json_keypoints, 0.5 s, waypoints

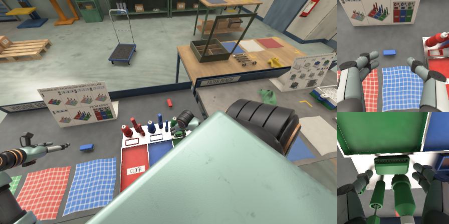R 305 -319 55, 12 -7 -99, 48 87 0, 88, tips 0 -54 145, 12 52 146, -12 51 147. L 575 254 249, 43 -30 -85, -58 -82 0, 61, tips 0 40 145, 12 -38 146, -12 -39 146. Base. Head -40 56. Camera 107 -46 788, 43 -36 -83, -64 -77 0
{"right": {"points": [290.5, -311.0, 173.4, 279.0, -366.3, 54.6, 331.3, -271.8, 54.6], "thumb": [0.0, -53.5, 145.1], "index": [11.5, 51.9, 146.1], "middle": [-11.5, 51.3, 146.9]}, "left": {"points": [523.3, 290.7, 351.1, 551.8, 220.9, 249.2, 598.8, 287.4, 249.4], "thumb": [0.0, 39.9, 145.0], "index": [11.5, -38.5, 146.3], "middle": [-11.5, -38.8, 146.2]}, "base": [0.0, 0.0, 0.000], "head": [-0.699, 0.978]}

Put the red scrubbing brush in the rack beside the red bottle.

{"right": {"points": [287.8, -309.8, 200.1, 276.0, -365.1, 81.2, 328.5, -270.4, 81.2], "index": [11.5, 52.3, 146.1], "middle": [-11.5, 51.6, 146.9]}, "left": {"points": [523.4, 290.7, 351.1, 551.7, 220.8, 249.2, 598.9, 287.5, 249.4], "thumb": [0.0, 40.1, 145.0], "index": [11.5, -38.7, 146.3], "middle": [-11.5, -39.1, 146.3]}, "base": [0.1, 0.2, 0.000]}
